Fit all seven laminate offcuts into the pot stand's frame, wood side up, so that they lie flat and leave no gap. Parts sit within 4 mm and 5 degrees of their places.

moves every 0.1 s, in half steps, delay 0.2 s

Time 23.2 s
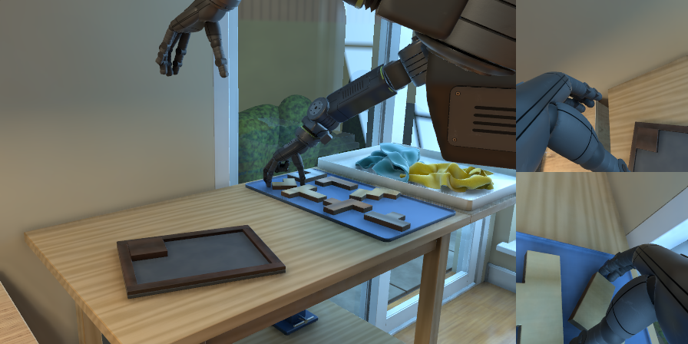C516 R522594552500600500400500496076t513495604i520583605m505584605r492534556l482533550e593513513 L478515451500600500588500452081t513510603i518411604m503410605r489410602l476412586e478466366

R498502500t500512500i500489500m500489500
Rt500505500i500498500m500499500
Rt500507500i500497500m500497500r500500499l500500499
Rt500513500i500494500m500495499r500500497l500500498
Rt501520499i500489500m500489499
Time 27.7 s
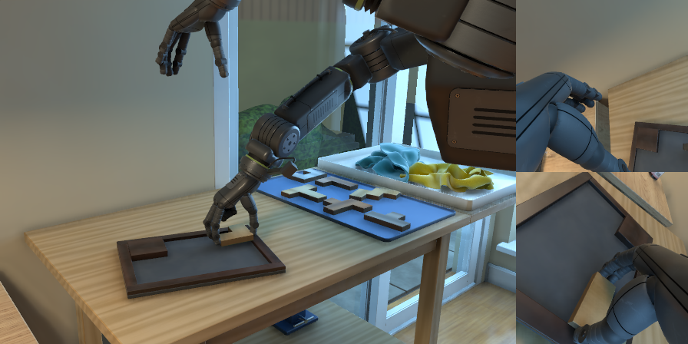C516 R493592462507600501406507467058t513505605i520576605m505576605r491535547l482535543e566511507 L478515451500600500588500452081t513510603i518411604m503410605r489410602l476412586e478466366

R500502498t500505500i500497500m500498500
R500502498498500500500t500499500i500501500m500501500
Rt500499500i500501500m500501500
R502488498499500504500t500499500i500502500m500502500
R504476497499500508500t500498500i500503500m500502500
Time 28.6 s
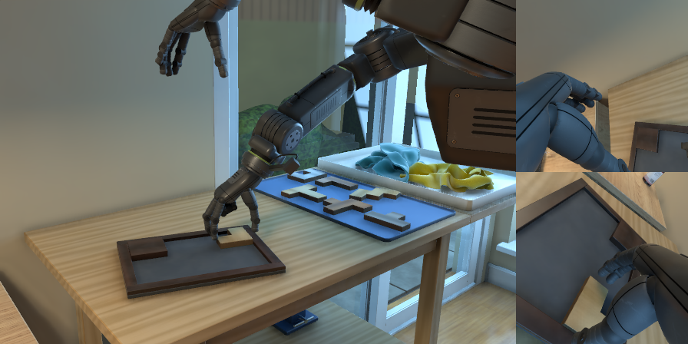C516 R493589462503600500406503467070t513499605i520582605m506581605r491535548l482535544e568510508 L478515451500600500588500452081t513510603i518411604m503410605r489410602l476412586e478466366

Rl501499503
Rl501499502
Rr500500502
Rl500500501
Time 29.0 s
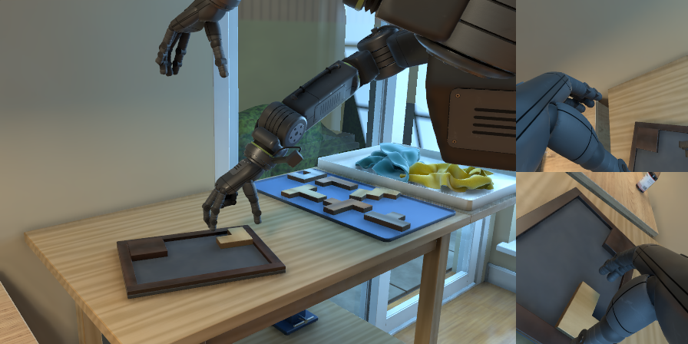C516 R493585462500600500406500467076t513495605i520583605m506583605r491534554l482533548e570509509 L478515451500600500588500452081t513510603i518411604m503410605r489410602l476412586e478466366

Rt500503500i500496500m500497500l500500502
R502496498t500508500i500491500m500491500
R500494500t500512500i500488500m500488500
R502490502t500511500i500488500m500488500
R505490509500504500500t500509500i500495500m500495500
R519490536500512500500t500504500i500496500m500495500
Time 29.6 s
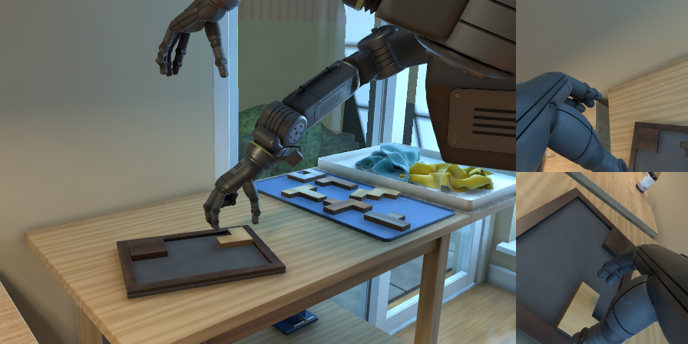C516 R493585462500600500406500467061t513502605i520575605m506576605r491534555l482532550e570509509 L478515451500600500588500452081t513510603i518411604m503410605r489410602l476412586e478466366

R533494570500522500500t500503500e551488520
R548498607500532500500t500503500i500497500l500500499
R558502632500540500500t500501500i500499500l500501500
R567500644500544500500t500504500i500497500m500497500
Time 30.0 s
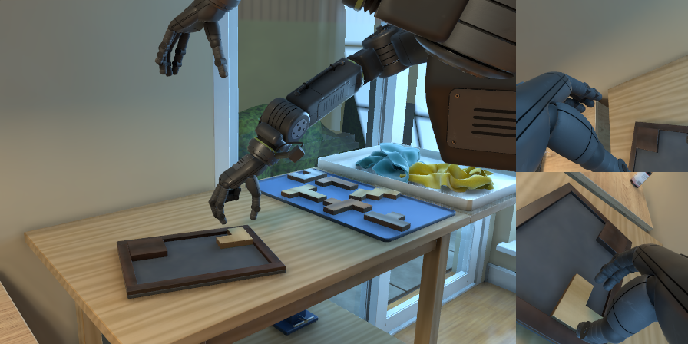C516 R495584467500600500404500472046t513510605i520568605m506568605r491534555l482532550e574508511 L478515451500600500588500452081t513510603i518411604m503410605r489410602l476412586e478466366

R572498650502546500500t500500499i500501500m499500500
R575494654502548500500i500501500m500501500e596480510
R573494654502548500500t500498500
R573494654502548500500l500499500
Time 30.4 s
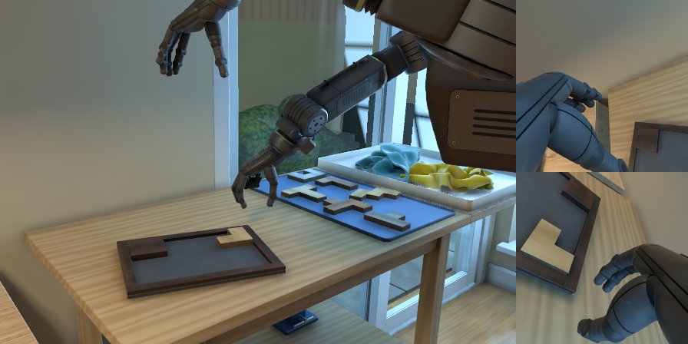C516 R504584489500600500400500495040t513513605i520566605m505566605r491534555l482533550e590506515 L478515451500600500588500452081t513510603i518411604m503410605r489410602l476412586e479467366

R571496654502548500500
R571500654500548500500
R571502656500548500500
R571502656502548500500
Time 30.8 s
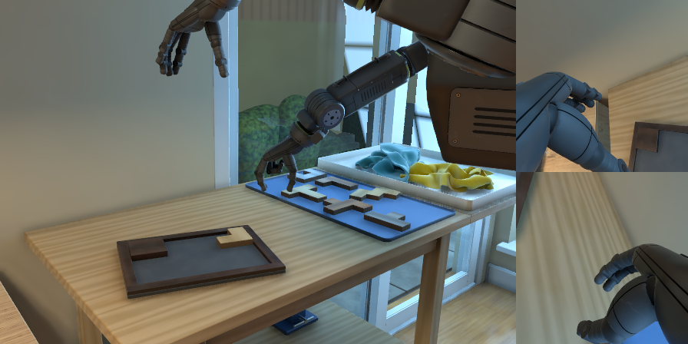C516 R516583514500600500402500521044t513511604i520567605m505568605r491534555l482533550e604503515 L478515451500600500588500452081t513510603i518411604m503410605r489410602l476412586e478466366

R573502658502548500500e520492497
R573500656502548500500
R571502656502548500500
R568510650502548500500
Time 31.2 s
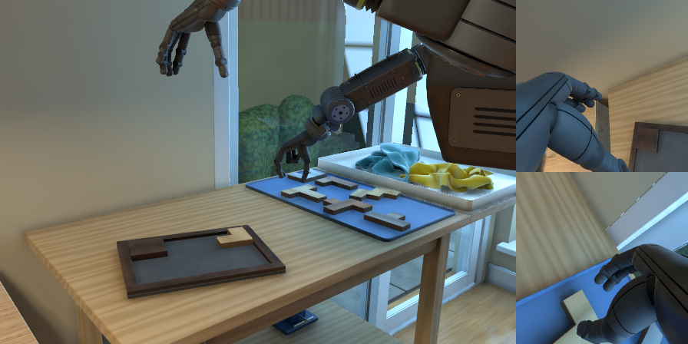C516 R527584540500600500411500546044t513511605i520567605m505568605r491534555l482532550e611502514 L478515451500600500588500452081t513510603i518411604m503410605r489410602l476412586e478466366

R565522639502544500500
R548524607502534500500
R532518573502524500500
R515510538
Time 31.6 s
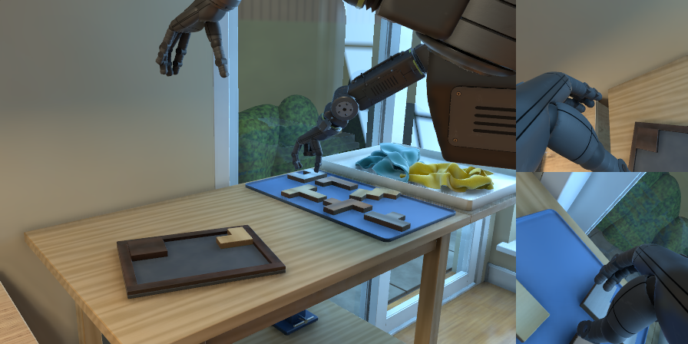C516 R539587567500600499428500569044t513511605i520567605m505568605r491534555l482532550e608504514 L478515451500600500588500452081t513510603i518411604m503410605r489410602l476412586e478466366

hold
hold
hold
hold
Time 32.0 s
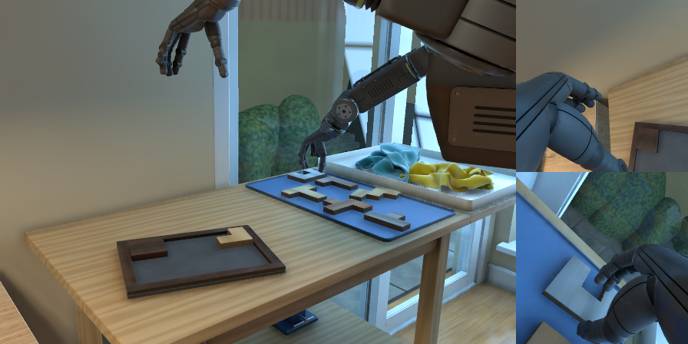C516 R542589574500600499433500574044t513511605i520567605m505568605r491534555l482532550e606505514 L478515451500600500588500452081t513510603i518411604m503410605r489410602l476412586e478466366

hold
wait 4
R499506494
R499518492
R499526492
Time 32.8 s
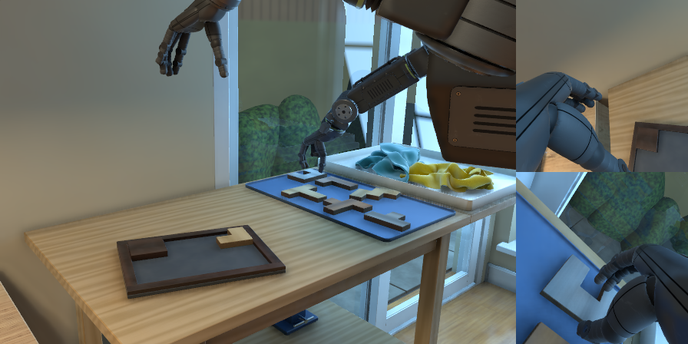C516 R542589574500600500433500575044t513511605i520567605m505568605r491534555l482532550e606505514 L478515451500600500588500452081t513510603i518411604m503410605r489410602l476412586e478466366

R499526492e478510501
R499518494
hold
R501502496
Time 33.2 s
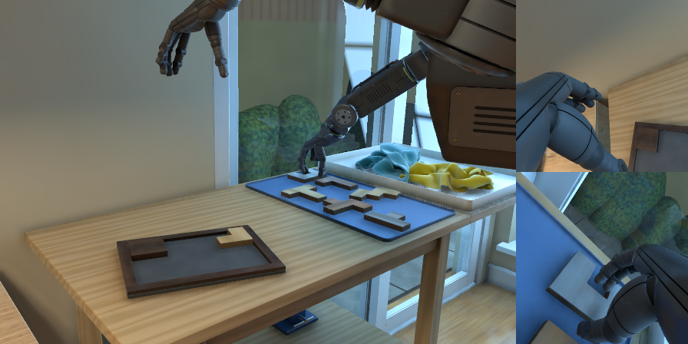C516 R542593573500600500433500574044t513511605i520567605m505568605r491534555l482532550e603507514 L478515451500600500588500452081t513510603i518411604m503410605r489410602l476412586e478466366

hold
hold
R499500496t500503500i500497500m500497500
R499502496t500509500i500492500m500492500
R501502496t500509500i500491500m500491500
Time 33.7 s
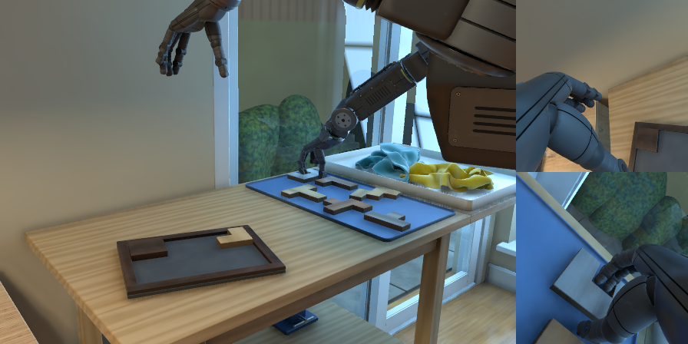C516 R542594573500600500433500574044t513511605i520567605m505568605r491534555l482532550e603507514 L478515451500600500588500452081t513510603i518411604m503410605r489410602l476412586e478466366

Rt500506500i500498500m500498500l500500499
R501500496t500501500i500499500m500499500l500501500
R501498496t500503499i500498499m500498499
R500494498t501509498i499494499m500494499r500500498l501501499
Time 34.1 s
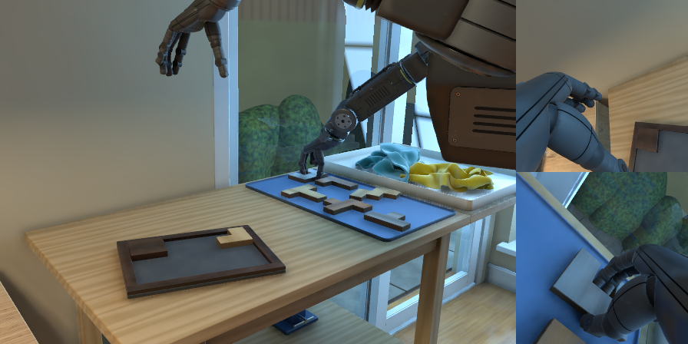C516 R542595573500600500433500575030t513518605i520561605m506561605r491534555l482532550e602507514 L478515451500600500588500452081t513510603i518411604m503410605r489410602l476412586e478466366

R500486498t501516496i499491498m499492497l501500498
R499468496r500500497l501500498
R498452486502498500500t501516496m500492498l500500498
R489442459502490500500i499492498r500500498l500500498
R478440426500482500500r500500498l500500498
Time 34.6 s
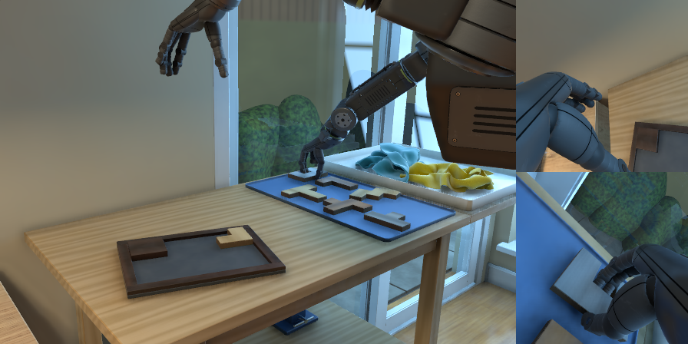C516 R542593573500600500433500574027t513520604i520559605m505559605r491534554l482533548e603507514 L478515451500600500588500452081t513510603i518411604m503410605r489410602l476412586e478466366

R465452390500472500500r500500498l500500498
R458468362500464500500
R453482345500458500500r500500498l500501498
R451490339498456500500
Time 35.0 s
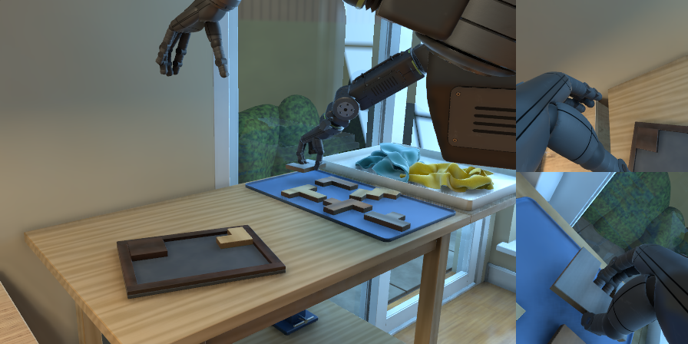C516 R539585565500600501428500569026t513520604i520559605m506559605r491534551l482533546e610502514 L478515451500600500588500452081t513510603i518411604m503410605r489410602l476412586e478466366

R448496335498456500500
R448498335498456500500r500501498l500501498e484502504
R448500335498456500500
R446502338498456500500
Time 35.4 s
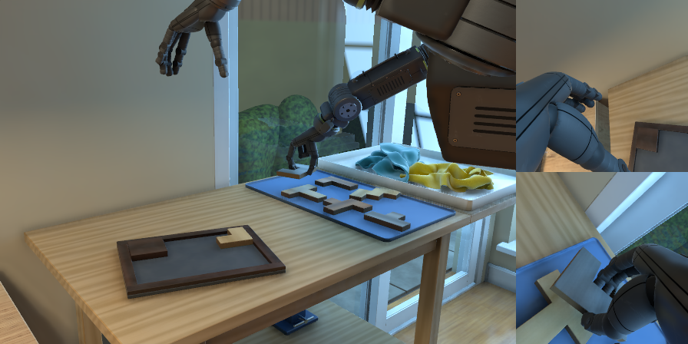C516 R531583541500600501414500551026t513520604i520559605m506559605r492534549l482534544e614501514 L478515451500600500588500452081t513510603i518411604m503410605r489410602l476412586e478466366

R450502337498456500500
R452500335498456500500
R452498335498456500500i500492499m499492497r500501499
R450496335498454500500e424516504
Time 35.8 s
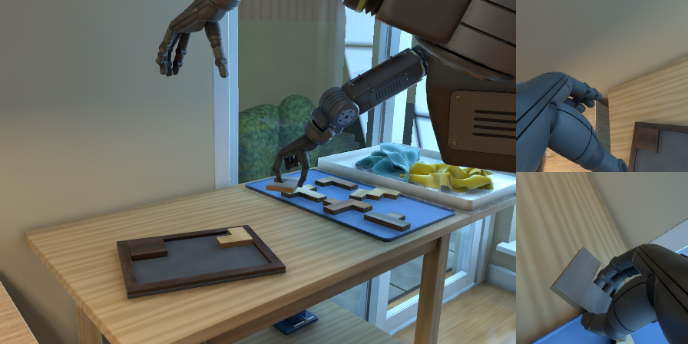C516 R522583515500600501404500529026t513520604i520559605m506559605r492534547l482535543e610502514 L478515451500600500588500452081t513510603i518411604m503410605r489410602l476412586e478467366

R452496335498456500500
R452498335500456500500
R453500339500456500500
R451504341500456500500e387522481
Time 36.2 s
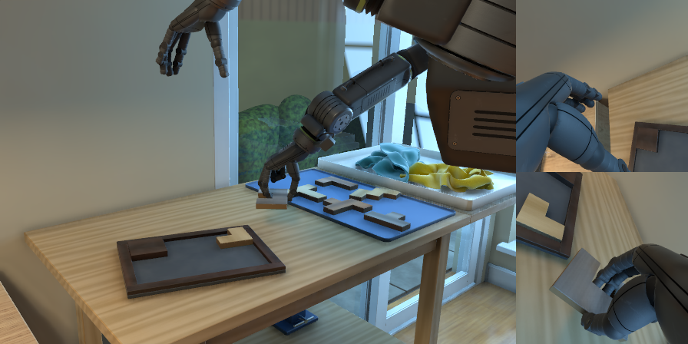C516 R514583490500600501400500505026t513520604i520558605m505559605r492535547l482535542e599505515 L478515451500600500588500452081t513510603i518411604m503410605r489410602l476412586e479467366

R452510347498458500500
R457518354498460500500
R467522385498470500500
R477518420500478500500
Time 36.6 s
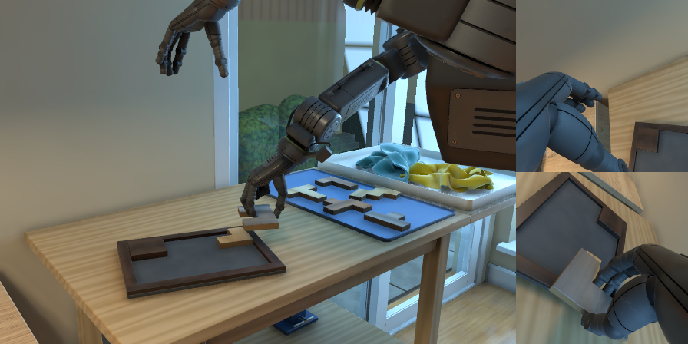C516 R505584462500600501402500479026t513520604i520558605m505559605r492535547l482535542e578511511 L478515451500600500588500452081t513510603i518411604m503410605r489410602l476412586e478466366

R488512457
R497504478
hold
hold
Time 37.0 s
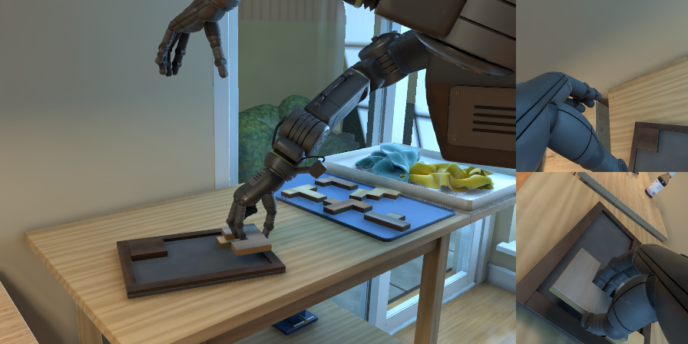C516 R501587450501600501405501467026t513520604i520558605m505559605r492535547l482535542e571513508 L478515451500600500588500452081t513510603i518411604m503410605r489410602l476412586e478466366

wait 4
R502500500
hold
hold
R499504496499500494500
R499506494500502488500
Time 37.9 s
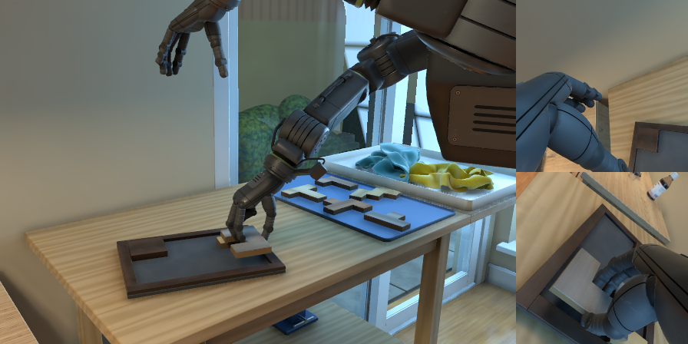C516 R501587449500600501406500467026t513520604i520558605m505559605r492535547l482535542e570514508 L478515451500600500588500452081t513510603i518411604m503410605r489410602l476412586e478466366

R499508494500502488500
R501510494
R501508496499500496500
hold
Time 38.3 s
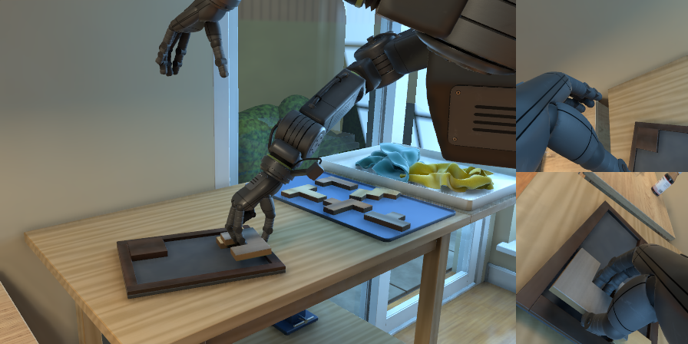C516 R501588449505600500406505467026t513520604i520558605m505559605r492535547l482535542e568513507 L478515451500600500588500452081t513510603i518411604m503410605r489410602l476412586e478466366

hold
hold
R502502498500498498500
R502506498
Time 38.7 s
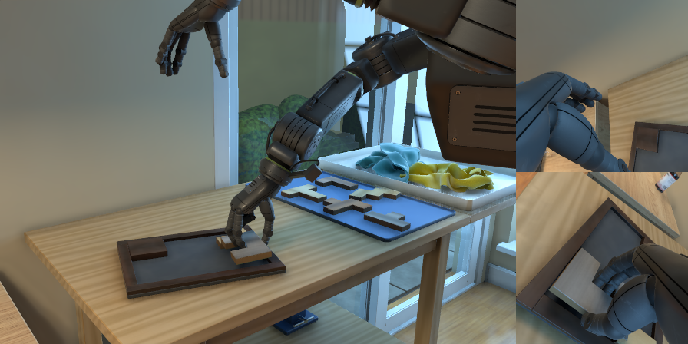C516 R501590448507600500406506467026t513520604i520558605m505559605r492535547l482535542e567514507 L478515451500600500588500452081t513510603i518411604m503410605r489410602l476412586e478466366

R500510500498498498500
R500510500498500498500
R500508502e492498499
R500504500500498500500
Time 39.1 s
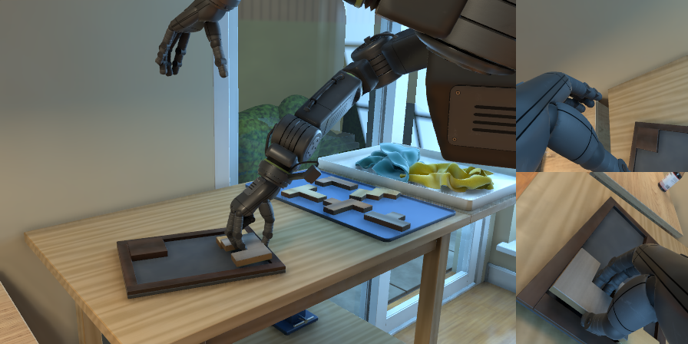C516 R501591448508600500406507466026t513520604i520558605m505559605r492535547l482535542e567514506 L478515451500600500588500452081t513510603i518411604m503410605r489410602l476412586e478466366

hold
L502498498
hold
hold
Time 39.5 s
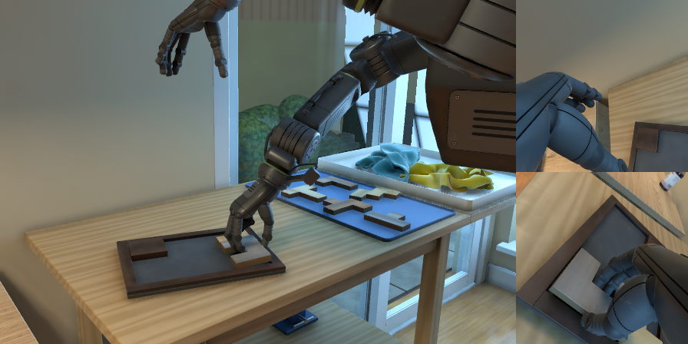C516 R501592449508600499406507466026t513520604i520558605m505559605r492535547l482535542e566513506 L478515451500600500588500452081t513510603i518411604m503410605r489410602l476412586e479467366

R502502500t501508498i499496499m500496499
R502504500t501500500i500499500m500499500
R502504498t500499500i500501500m500501500
Rt500499500i500502500m500502500
R502496498500502502500t500499500i500503500m500503500
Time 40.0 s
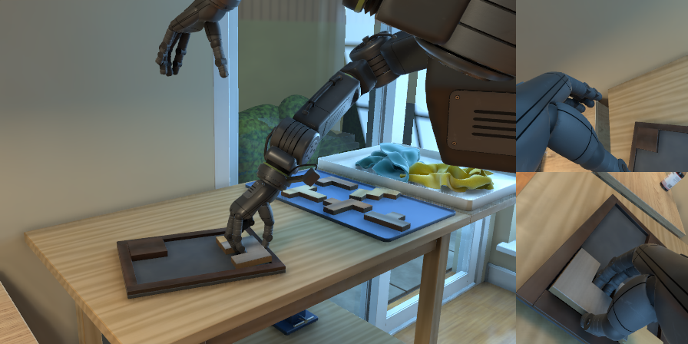C516 R501592449508600499406507466028t513518604i520559606m505559605r492535547l482535542e566513506 L478515451500600500588500452081t513510603i518411604m503410605r489410602l476412586e479467366

R502488498501502506500t500498500i500503500m500503500
R504472499501502510500t500494500i500507500m500506500r500500501l500499503
R507458507502504514500r500499505
R517454536504514512500m500504500r500499504l500498505
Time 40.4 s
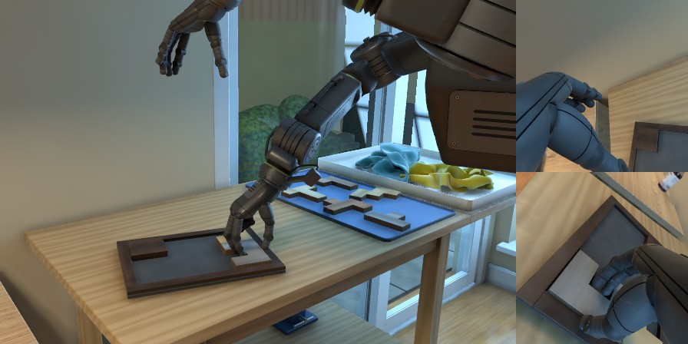C516 R501591449505600499406505466035t513515604i520563606m505563605r492535547l482535543e567514507 L478515451500600500588500452081t513510603i518411604m503410605r489410602l476412586e479467366

R525458571501528508500l500499502
R532472609501544504500r500499504l500500501e589478531
R538484634500554502500l501500501
R542492650500562500500r500500504
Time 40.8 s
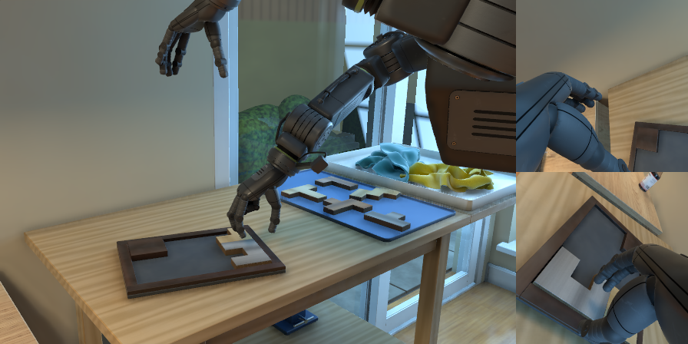C516 R504585456500600500403500475043t513512604i520567606m505567605r492534551l481533547e574512510 L478515451500600500588500452081t513510603i518411604m503410605r489410602l476412586e479467366

R545496658502564500500r500500502
R545496661502566500500l500500501
R545496661502566500500l500500501
R546496663502566500500l500500501e567478503
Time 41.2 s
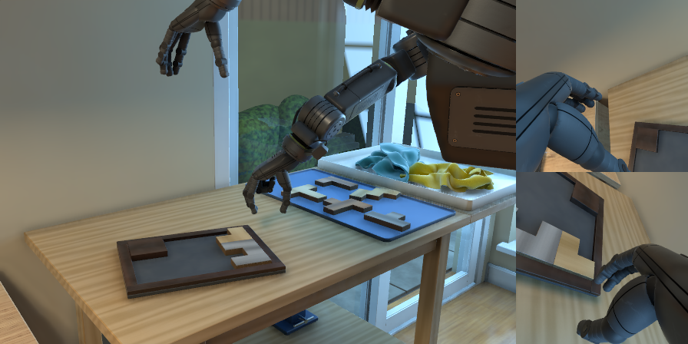C516 R510583479500600500400500508043t513511604i520567606m505567605r492534555l482533548e590509514 L478515451500600500588500452081t513510603i518411604m503410605r489410602l476412586e478466366

R544496664502566500500l500500501
R546498663502566500500l500500501
R547504659502566500500
R546516653502564500500
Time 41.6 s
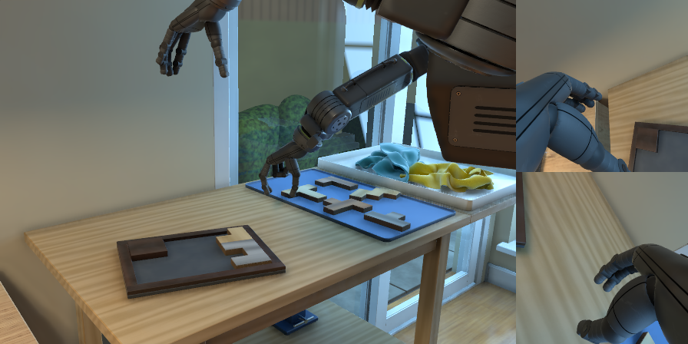C516 R517583506500600500410500543043t513511604i520567606m505567605r492533555l482533549e603506515 L478515451500600500588500452081t513510603i518411604m503410605r489410602l476412586e478466366

R541526642502560500500
R530528609502546500500
R522524574502532500500
R511514539
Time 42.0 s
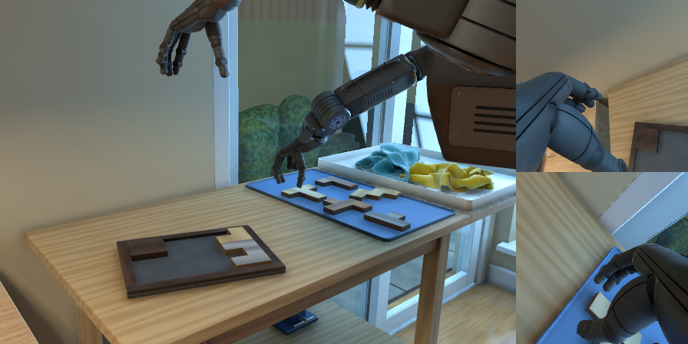C516 R524586530500600500430501571043t513511604i520568606m505567605r492533555l482533550e607506514 L478515451500600500588500452081t513510603i518411604m503410605r489410602l476412586e478466366

hold
hold
hold
hold
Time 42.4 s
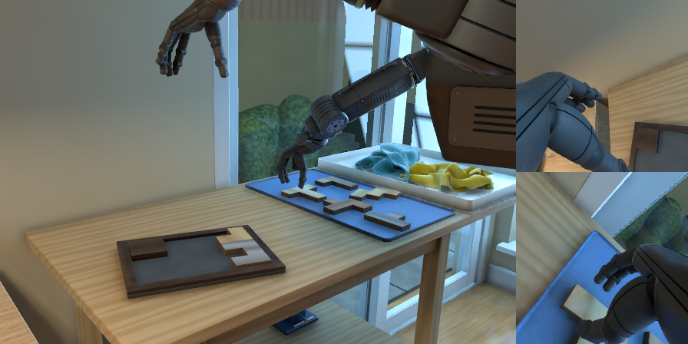C516 R526589538500600500437500578043t513511604i520568606m505567605r492533555l482533550e606507514 L478515451500600500588500452081t513510603i518411604m503410605r489410602l476412586e478466366

R499510496
R497522494e484504502
R497528494
R498526498
R500518498
